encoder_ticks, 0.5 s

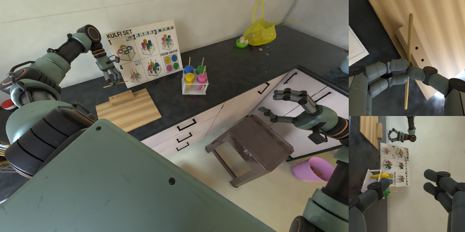R joints 22 23 107 112 -84 -52, 479 -102 252, 0 100 0, 0 0 100, 52, tips 0 -35 146, 12 34 147, -12 34 147. L joints 8 79 74 97 -108 18, 371 580 89, -14 -37 -92, -84 -44 31, 0, tips 0 9 129, 12 -6 130, -12 -5 131. Torso joints 646. Base. Head 32 57. Camera 112 38 544, 46 29 -84, 53 -85 0
2302,2304,3261,3317,1095,1453,52,0,-35,146,12,34,147,-12,34,147,2137,2945,2888,3149,819,2251,0,0,9,129,12,-6,130,-12,-5,131,646,0,0,2048,2411,2696

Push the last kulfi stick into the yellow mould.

2302,2304,3261,3317,1095,1453,53,0,-36,146,12,35,147,-12,35,147,2183,2922,3045,3181,845,2283,0,0,8,127,12,-4,129,-12,-4,129,646,0,0,2048,2411,2697
